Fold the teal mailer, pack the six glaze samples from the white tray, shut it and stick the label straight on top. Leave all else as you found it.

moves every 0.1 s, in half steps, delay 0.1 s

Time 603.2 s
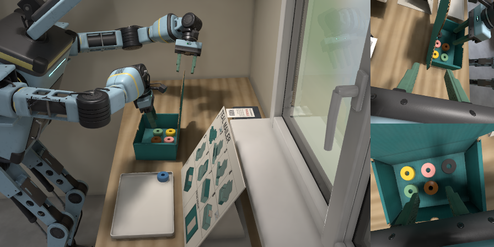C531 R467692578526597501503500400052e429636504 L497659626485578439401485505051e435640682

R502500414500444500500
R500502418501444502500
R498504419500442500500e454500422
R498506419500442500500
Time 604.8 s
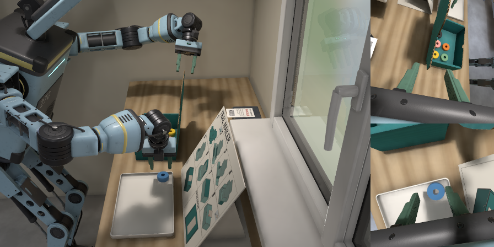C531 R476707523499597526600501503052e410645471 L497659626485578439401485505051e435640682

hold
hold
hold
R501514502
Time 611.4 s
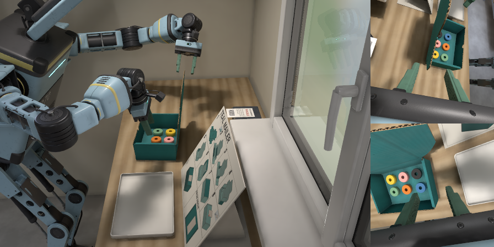C531 R467677542522596519495521402053e412633472 L497660626485578439401485505051e436640682

R521456432523468494500
R532468461517454489500
R538476484511448485500
R537482497509448482500
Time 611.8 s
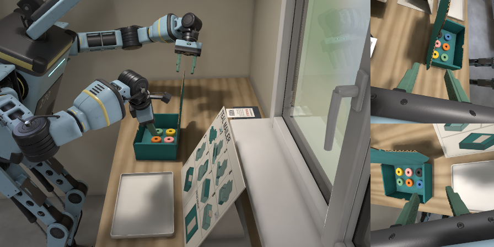C531 R472667529518590540522536409053e401634462 L497659626485578439401485505051e435640682

R536486502508448480500
R534488503506448481500
R533488506506448481500e528502527
R534490508506450481500e531500532
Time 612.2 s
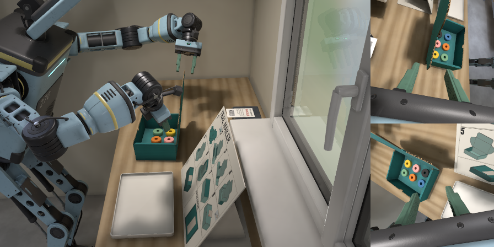C531 R479664530512585551559535427053e406637466 L497659626485578439401485505051e435640682

R534490508508450480500e535502537
R534490508508448480500
R533492506505448479500
R532490505505448479500
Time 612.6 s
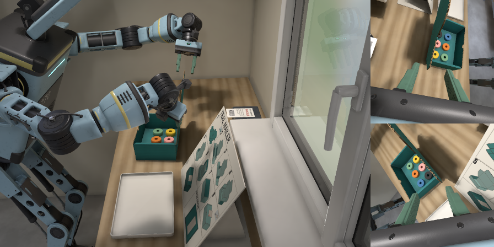C531 R487662531503580559586528458053e413637474 L497659626485578439401485505051e435640682

R534490503506450481500
R532490505506454481500
R519494504504470488500
hold
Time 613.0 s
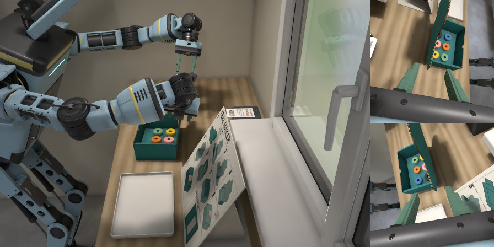C531 R494660532492578563598516492053e422635488 L497659626485578439401485505051e435640682

hold
hold
R492520517498500494500 L496520491499500496500
R485540535498500489500 L492540481500498490500
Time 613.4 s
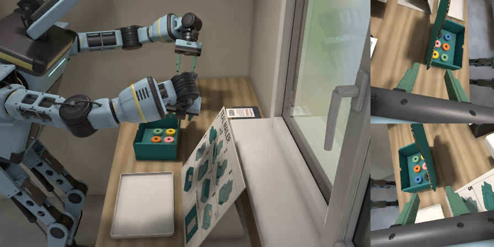C531 R494660532492578562599515494053e423634490 L497660626485578439401485505051e435640682

R485546539500500493500 L490546475500498493500
R493542536e495522493 L491542470499500496500
R497544534 L495544467
R497542531 L496542469
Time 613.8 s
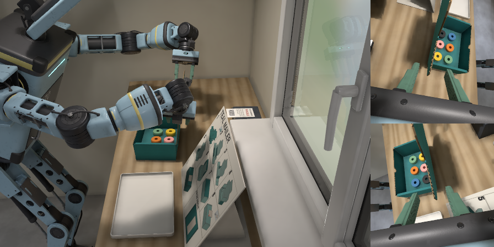C531 R491670541495579562599511494053e421640486 L495670620489578439401490505051e434647685

R497524521 L498524479
hold
hold
hold
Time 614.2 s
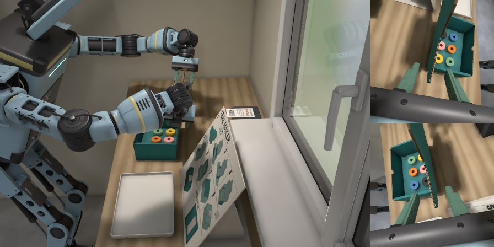C531 R491674544495579562599511494053e421643486 L495674616489578439401490505051e434650683

L500500500
hold
R500500500500500500460 L500500500500500500460
R500500500500500500460 L500500500500500500460
R500500500500500500460 L500500500500500500460
L500500500500500500472
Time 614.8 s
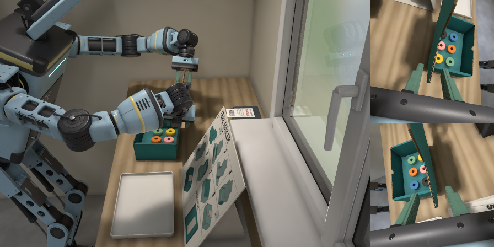C531 R491674544495579562599511494053e421643486 L495674616489578439401490505028e434650683

hold
R500500500500500500463
hold
hold
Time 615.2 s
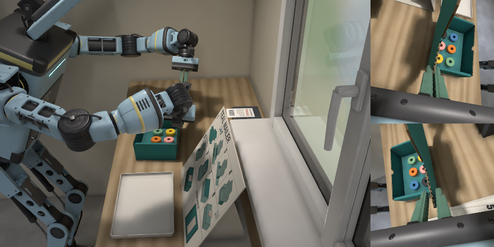C531 R491674544495579562599511494012e421643486 L495674616489578439401490505002e434650683

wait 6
L498498501
hold
hold
hold
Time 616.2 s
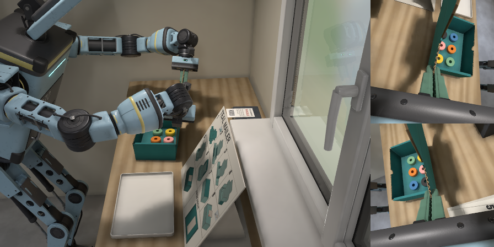C531 R491674544496579562599510494002e421644486 L495674617489578439401490505002e434650683

R493500500497520499500 L493498500502480499500
R486500500496542501500 L484498499504460499500e475508551
R481498504496550501500 L479498497504452499500e469504557
R480498506496550501500 L481498496504452499500
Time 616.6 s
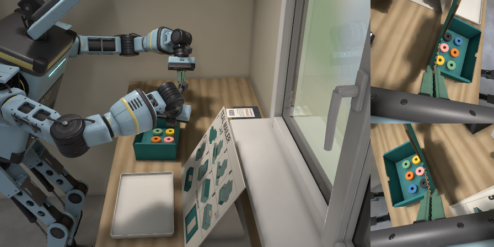C531 R489674544508580560596510474002e417644480 L493674616502580439402491485002e431651689

R481498508494550499500 L482498495503450498500
R481500508496550498500 L481498494503450498500
R481498511496550498500e481482476 L480498492503450498500
R482500512496548501500e490478485 L482498491503450498500
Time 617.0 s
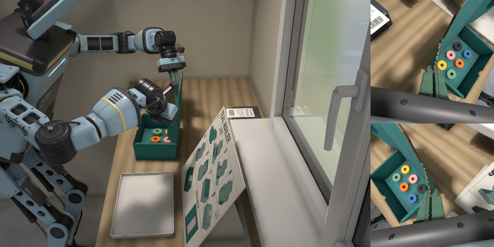C531 R485674546531581550580506440002e410644471 L489673615525581446414494450002e425652698

R483500514497548499500 L483500490503450498500
R483502514496550498500 L484500487502450496500
R486502515497550495500 L484500487501452494500
R486504515497548495500 L484502487501452494500
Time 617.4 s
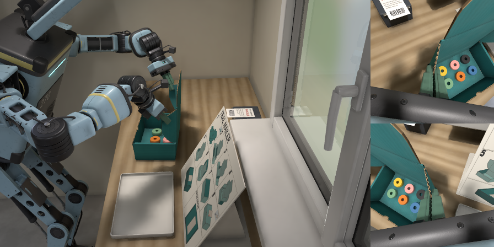C531 R482674549550581532552502415002e409640469 L485673613546580462438498421002e424651700

R486504515498548494500 L484502484501452494500
R485504517500548493500 L486504483499452491500e523502460
R484508518502548489500 L484508484499452488500
R482510517501546484500 L480508485497454485500
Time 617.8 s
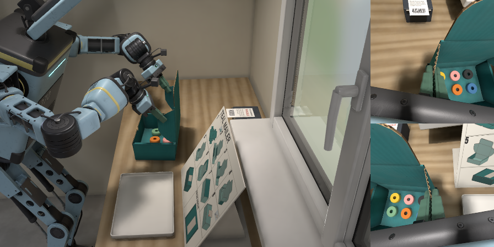C531 R479674552563577511518499402002e413640474 L481674610562576482471501404002e428652693

R477514516501540477500 L477512487494460477500
R473518514504534471500e518524534 L473518489494466470500
R468526510503520462500 L469524494496480462500
R466532506498506455500 L466530499497494456500
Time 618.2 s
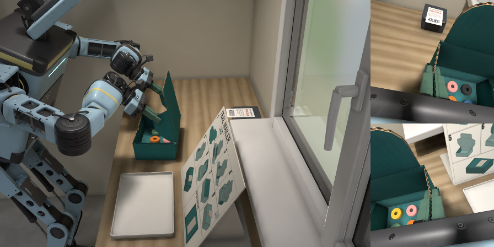C531 R474677555578562492489501401002e418644482 L476676608579561499499499400002e431657685

R466538504496500452500 L465536502499500452500e481542511
R470536501497498456500 L468534500498500455500e483538504
R481526501499498474500 L480522499499500474500
R494512502500500493500 L493508497500500493500
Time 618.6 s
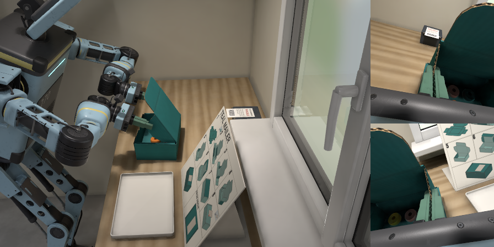C531 R467683555594532492490503401002e417655483 L469683608595531498499497400002e427666685

hold
hold
R500504500498500501540
R500504500498500501540
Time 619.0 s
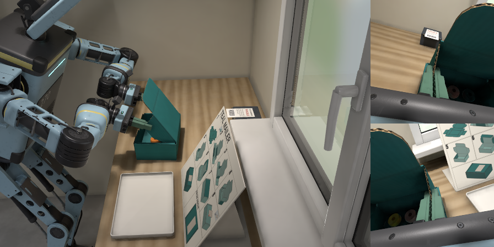C531 R466683556595530491489504401003e417656484 L469683608595530499500497400002e427667685

R500504500498500501534
hold
L500502500
hold
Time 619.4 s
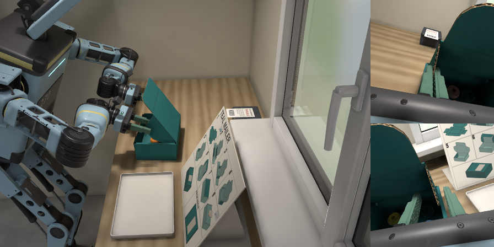C531 R466684556595531491490503401045e417657484 L469683608595530498499497400002e427667685

R497498499501500502500
R475490503501498512500e503490498
R452482504500498522500e504484499
R447478493503498532500e498478489
R453476477502496538500
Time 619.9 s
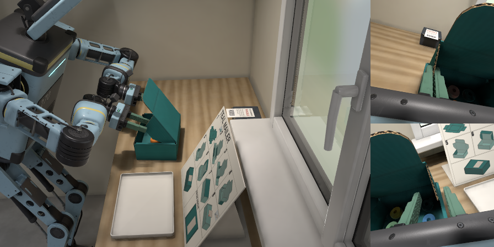C531 R461682556592539492490503401045e417655484 L469683608595530498499497400002e427667685

R475478459499482530500
R500480454497466514500
R515480465498452497500
R518482480498444487500
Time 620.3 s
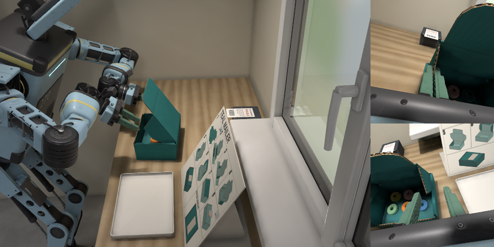C531 R455677549583556503503501400045e409648470 L469683608595530498499497400002e427667685

R518482490498440482500
R518482495500440478500e408476439
R517482500502440474500e423478455
R516484501504442473500
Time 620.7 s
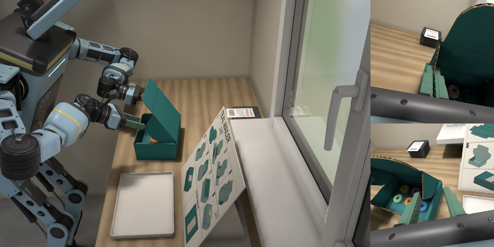C531 R459674547580547538544496410045e388643453 L469683608595530498499497400002e427667685

R514486503505442472500
R513484505507444468500
R512482507511446466500
R510482508512448465500
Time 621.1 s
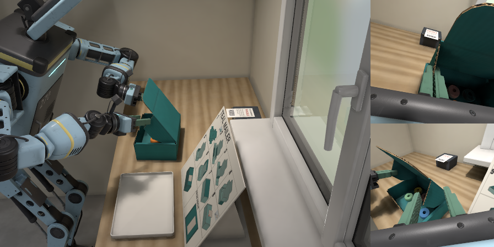C531 R462670547565529570576486436045e379640449 L469683608595530498499497400002e427668685

R507482510514448464500
R505486511515448465500
R504486509517450464500
R503484508517450464500
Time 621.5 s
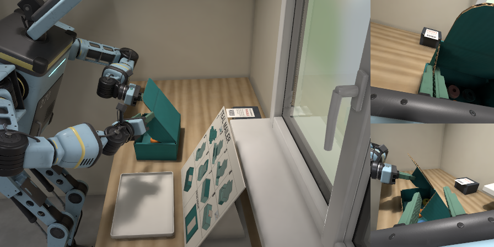C531 R463666549538507592589468466045e386638452 L469683608595530498499497400002e427668685

R503484508517450464500
R503486508516454467500
R501492504511470480500
hold
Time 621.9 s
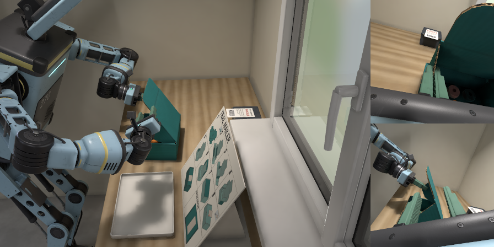C531 R464663551502490600585448493045e399643461 L469683608595530498499497400002e427668685

hold
hold
R500496517500502500500
R499494534501502497500
